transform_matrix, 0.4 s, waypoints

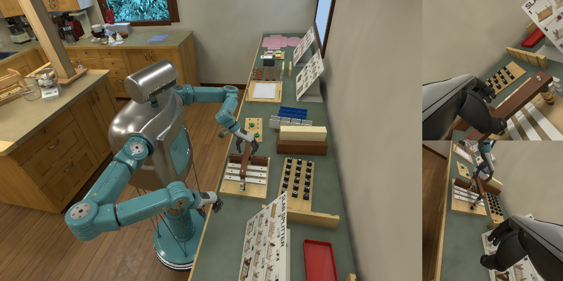R 358 -309 1074, 0 0 -100, 71 70 0, 33, tips 15 23 124, 22 70 125, 4 71 125. L 447 90 1047, 2 -3 -100, -100 0 -2, 48, tips 15 -15 124, 21 -79 125, 4 -79 125. Base. Camera 582 -832 1893, -25 73 -63, 96 25 -9
right matrix: -0.703 0.711 0.003 0.358 0.711 0.703 0.003 -0.309 0.000 0.004 -1.000 1.074; gripper: 0.033; thumb: 0.015 0.023 0.124; index: 0.022 0.070 0.125; middle: 0.004 0.071 0.125
left matrix: -0.002 -1.000 0.024 0.447 -1.000 0.001 -0.031 0.090 0.031 -0.024 -0.999 1.047; gripper: 0.048; thumb: 0.015 -0.015 0.124; index: 0.021 -0.079 0.125; middle: 0.004 -0.079 0.125
base: 0.000 0.000 0.000

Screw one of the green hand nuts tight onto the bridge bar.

right matrix: -0.703 0.711 0.004 0.358 0.711 0.703 0.003 -0.309 0.000 0.004 -1.000 1.074; index: 0.022 0.070 0.126
left matrix: 0.071 -0.997 0.015 0.448 -0.997 -0.071 -0.028 0.160 0.029 -0.013 -0.999 1.078; gripper: 0.049; thumb: 0.015 -0.015 0.125
